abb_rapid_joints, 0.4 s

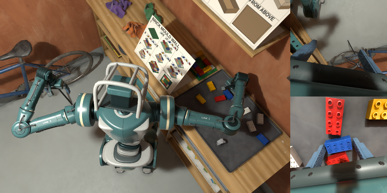R joints 67 109 -71 92 97 -86 40, 264 -629 24, 1 0 -100, 83 56 1, 74. L joints 90 115 -62 135 110 -109 23, 200 424 117, 0 0 -100, 0 100 0, 110. Torso joints 256. Base. Camera -377 -117 1320, 42 2 -91, 4 -100 0
T_ROB_R: MoveAbsJ [66.8,108.6,-71.2,91.9,97.3,-85.9,40.5], vmax, fine, tool0;
T_ROB_R: g_MoveTo 73.6;
T_ROB_L: MoveAbsJ [89.7,115.3,-62.1,134.9,110.3,-108.9,23.1], vmax, fine, tool0;
T_ROB_L: g_MoveTo 110.0;
Set_torso [255.7];
Set_base [0.0,0.0,0.0];

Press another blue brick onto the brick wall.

T_ROB_R: MoveAbsJ [66.8,108.6,-71.2,92.0,97.3,-85.9,40.4], vmax, fine, tool0;
T_ROB_R: g_MoveTo 54.7;
